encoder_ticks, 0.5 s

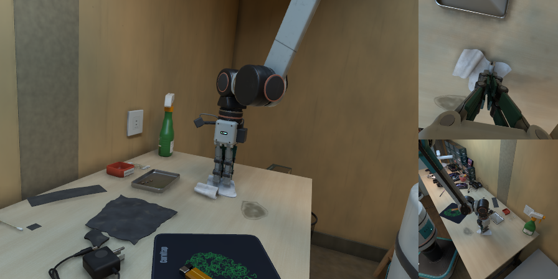R joints -6 49 157 0 90 -39, 592 63 36, 0 0 -100, 71 -70 0, 4. Torso joints 112. Camera -51 430 296, 88 -43 -21, -42 -90 10
1977,2601,3837,2050,3066,1604,4,112

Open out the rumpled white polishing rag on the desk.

1976,2605,3841,2050,3067,1605,23,112
